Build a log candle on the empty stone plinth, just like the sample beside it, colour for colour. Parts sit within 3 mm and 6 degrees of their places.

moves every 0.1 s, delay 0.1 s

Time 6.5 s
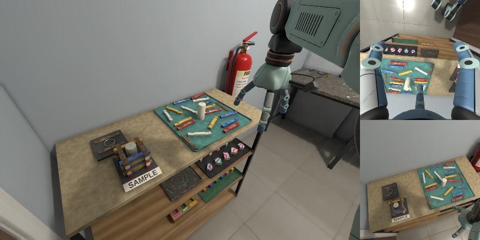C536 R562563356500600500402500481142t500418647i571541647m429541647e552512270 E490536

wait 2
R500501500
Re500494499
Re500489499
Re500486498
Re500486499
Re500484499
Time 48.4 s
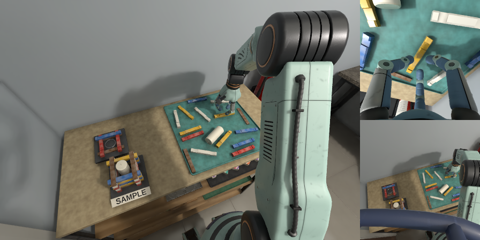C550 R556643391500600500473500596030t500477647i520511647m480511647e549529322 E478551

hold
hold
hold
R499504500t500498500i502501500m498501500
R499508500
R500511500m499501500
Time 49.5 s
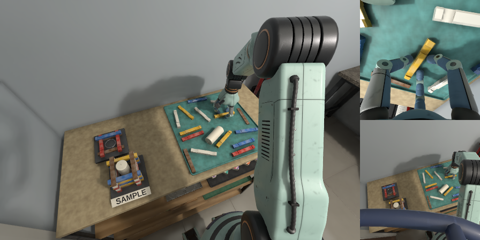C550 R556649391500600500473500596035t500475647i522513647m478513647e549531324 E478551

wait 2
Rt500505500i495497500m505497500
hold
Rt500505500m505497500
Rt500505500i495497500m505497500
Rt500503500i495497500m505497500
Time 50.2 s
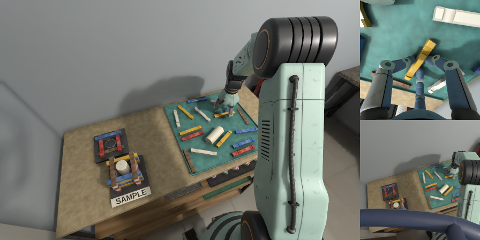C550 R556649391500600500473500596024t500480647i517510647m484510647e549531324 E478551

Rt500500499i495497500m501499500
Rt500500499i494496499
Ri494496499m499500499
R500498500t500505499i497497498m506496498
R500495500t500509497i495496496m509494496
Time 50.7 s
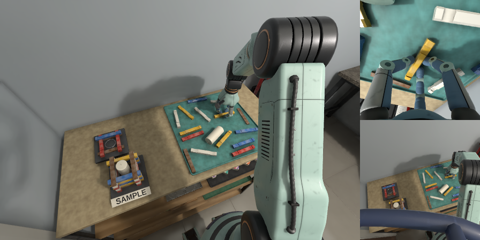C550 R556649391500600500473500596019t500479647i511508647m485509647e549531324 E478551

R497489499
R493481498i496495497m504495497
R483477494t500507497i498495498m501496498
R469480488499499500500m501495499
R458484484i499494499
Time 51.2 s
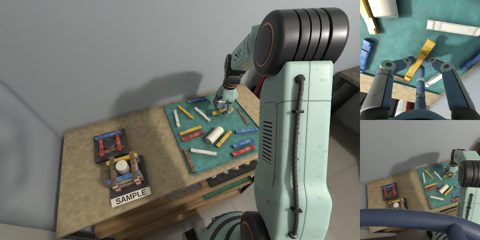C550 R548640388500600500473500596015t500480647i510508645m490508645e545526318 E478551

R453491482499499499500
R450496481i496496497m505496497
R449499480499499500500
R450500480498499501500
R450500480498499501500i497496498m502495498
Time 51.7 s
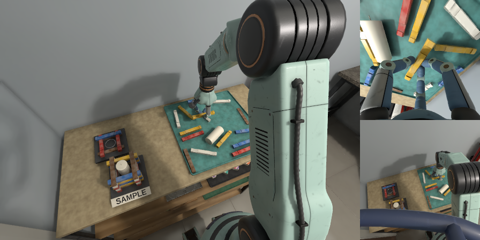C550 R521637378502600499471502596013t500480647i508508645m492508645e534521312 E478551

R450499481499498500500
R450499481
R449500480499499500500
R448500479
R449501479499499501500
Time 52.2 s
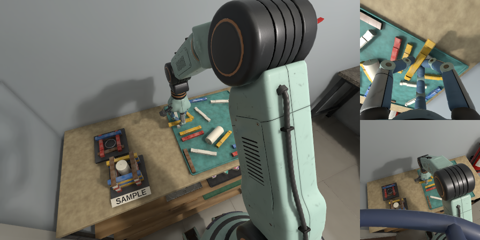C550 R493637366503600497469503595013t500480647i508508645m491508645e523521307 E478551

R451501480499498501500
R451500480
R449500480498499500500
R448500480
R449501480499499501500
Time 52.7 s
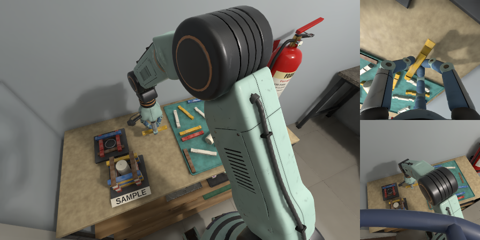C550 R466637355503600496467505594013t500480647i508508645m491508645e511525305 E478551

R450501480499498501500
R451501479
R451501480499499500500
R451501482499498500500
R454503484
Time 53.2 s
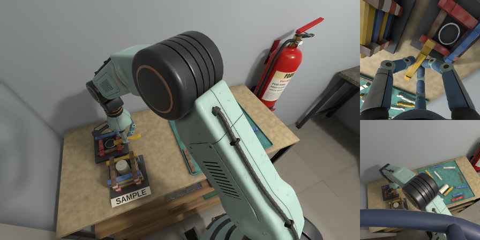C550 R438638344504600494464507593013t500480647i508508645m491508645e496532302 E478551

R459506485499499501500
R469509488
R483510494
R494509497
hold
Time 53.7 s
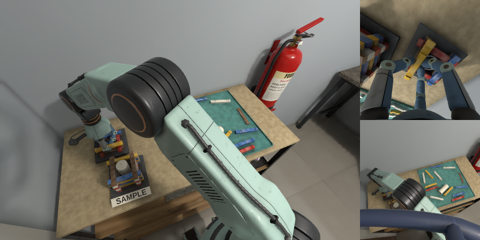C550 R424642338504600493463508593013t500480647i508508645m491508645e488540301 E478551

hold
hold
R500501500
R501502499500499500500
R501504499
R501504500
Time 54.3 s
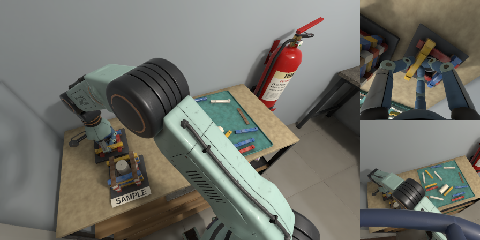C550 R425643338503600493462507592013t500480647i508508645m491508645e488540301 E478551

R501505500
R501504500
hold
R500501500
hold
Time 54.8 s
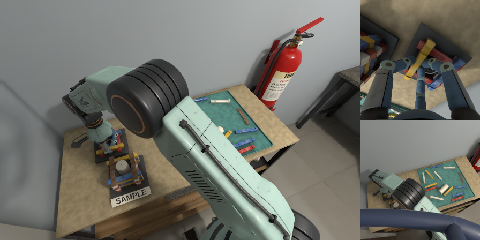C550 R425645338503600493462507592013t500480647i508508645m491508645e487541302 E478551

R500500500
Rt500505498i498497499m502497499
Rt500502500i499499500m501499500
R500501500t500499500i501500500m499501500
Rt500497500i503501500m497501500
R500500499t500495500i505502500m495502500
R500497499t500495499i511504501m490504501
R501493499t500499499m492503501
R501487500t500502499i507502501m494502501
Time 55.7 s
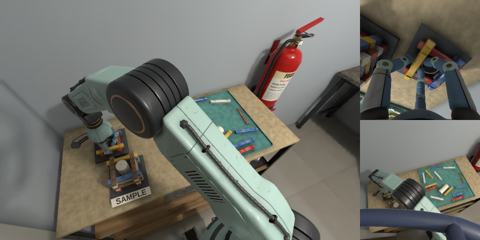C550 R425643338503600493462507592030t500474646i518512646m482512646e488540301 E478551

R501481500500501500500m497500501
R505471500500503500500
R511463499501505500500
R522461499501506500500m499500500
R532465499501506500500i501500501
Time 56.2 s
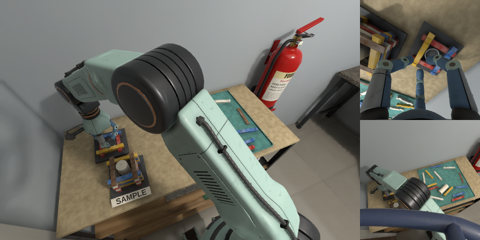C550 R431627338502600494469506595030t500476646i520512646m480511647e496530297 E478551

R541474499501506499500
R547483498500506499500
R550490500500507499500
R552495501501507499500
R553499501501507500500
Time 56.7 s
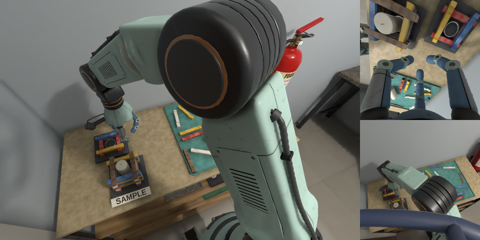C550 R456618337502600496481504598031t500476646i521512647m480512647e514515291 E478551

R554501500501507500500
R554501499501506499500
R553500499500506499500
R554499499500507499500
R553498499501507499500
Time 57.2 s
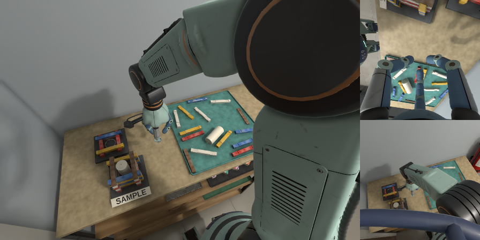C550 R486618337501600497493503600031t500476646i521512647m480512647e530507283 E478551

R554500499501507499500
R553503498501507499500
R552509499501506499500
R549516500501506499500
R542526501501507499500
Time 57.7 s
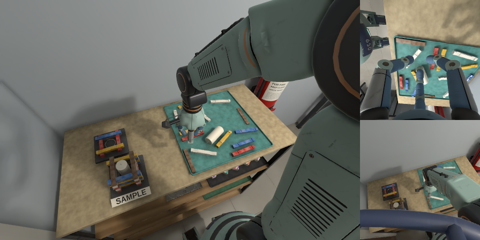C550 R514622337500600499506501600031t500476646i521512647m480512647e540504276 E478551

R533534501501507499500
R522540501501506500500
R513540500501505500500
R505529500
R501519500501502499500
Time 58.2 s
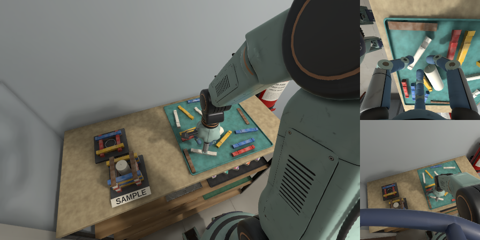C550 R525641337500600500516500599031t500476646i521512647m480512647e538508288 E478551

R500509500
R500503500500500500500
R500500500
hold
R500500500t500499500i501501500m499501500
R500504499
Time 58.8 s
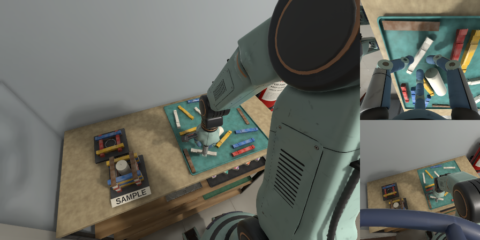C550 R525643337500600500517500599032t500476646i521512647m480512647e537508290 E478551

R500507499
R500509500
R500510500
R500509500
R500506500
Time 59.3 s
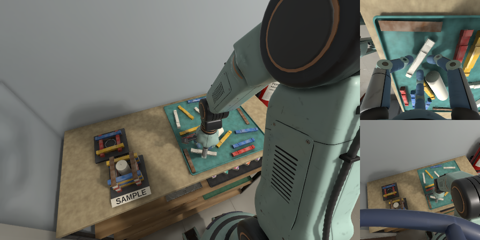C550 R525648337500600500517500599034t500476646i521513647m479512647e536510294 E478551

R500503500
hold
hold
R500501500t500504501i495497500m504497500
R501502500
Rt500505500i495497500m504497500
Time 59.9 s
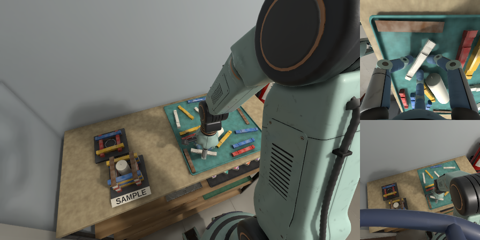C550 R525649337500600500517500599028t500478647i519511647m481511647e536511296 E478551

R500500500t500506500i495497500m505498500
Rt500502500i495497500m505498500
Ri495496499m500500499
Rt500500499i494495499m499500499
Rt500506498i497497498m503497498
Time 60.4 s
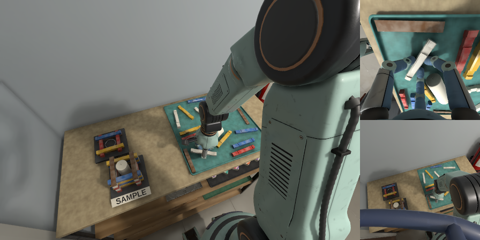C550 R525649337500600500517500599021t500480648i514509647m484510647e536511296 E478551

R500497500t500510496i494495496m509494497
R500492500m508494497
R499480499500502500500t500508497
R498469499500504500500i497494498m501495499
R492457500500507500500i499495498
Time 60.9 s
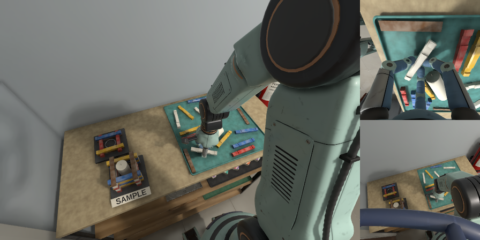C550 R525643337500600500519500598014t500481647i510508645m490508645e538507288 E478551

R483452501499510501500
R472456503499512501500i500495499
R462463504499512501500
R454475504499512501500
R448484503499512501500
